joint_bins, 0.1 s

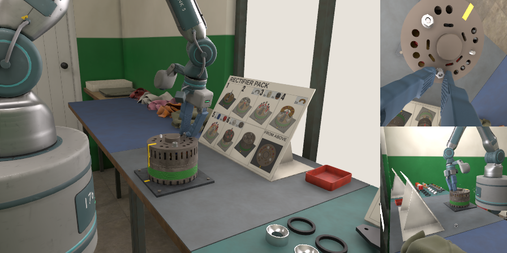R joints -25 31 120 27 34 -35, 409 247 136, -15 21 -97, -58 77 26, 16. Torso joints 255. Camera 328 -631 399, 10 96 -27, 99 -11 0

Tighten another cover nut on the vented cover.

127 129 126 124 132 119 46 128
